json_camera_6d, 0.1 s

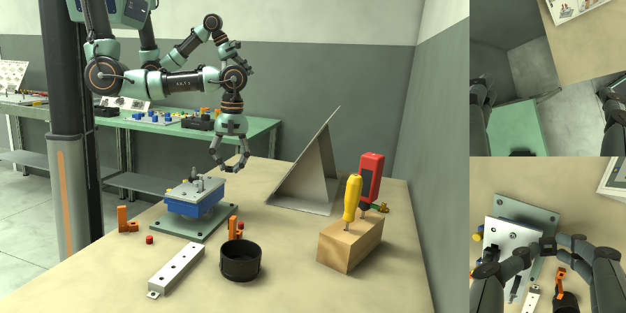R -15 25 925, -5 96 28, 100 6 -2, 18, tips 0 -17 145, 12 18 147, -12 18 146. L 15 -325 1396, 43 87 25, -64 49 -59, 126, tips 0 75 145, 12 -74 147, -12 -74 147. Base. Camera 418, 5 -96 -28
{"right": {"position": [-0.015, 0.025, 0.925], "rotation": [0.040, -0.278, 0.960, 0.998, 0.059, -0.024], "gripper": 0.018, "thumb": [0.000, -0.017, 0.145], "index": [0.012, 0.018, 0.147], "middle": [-0.012, 0.018, 0.146]}, "left": {"position": [0.015, -0.325, 1.396], "rotation": [0.639, -0.094, -0.764, -0.640, 0.486, -0.595], "gripper": 0.126, "thumb": [0.000, 0.075, 0.145], "index": [0.012, -0.074, 0.147], "middle": [-0.012, -0.074, 0.147]}, "base": [0.000, 0.000, 0.000]}

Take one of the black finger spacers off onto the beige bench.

{"right": {"position": [0.010, 0.048, 0.976], "rotation": [-0.178, -0.283, 0.943, 0.983, 0.001, 0.186], "gripper": 0.003, "thumb": [0.000, -0.010, 0.142], "index": [0.012, 0.011, 0.145], "middle": [-0.012, 0.013, 0.145]}, "left": {"position": [0.014, -0.325, 1.396], "rotation": [0.638, -0.095, -0.764, -0.640, 0.486, -0.595], "gripper": 0.126, "thumb": [0.000, 0.075, 0.145], "index": [0.012, -0.074, 0.147], "middle": [-0.012, -0.074, 0.147]}, "base": [0.000, 0.000, 0.000]}
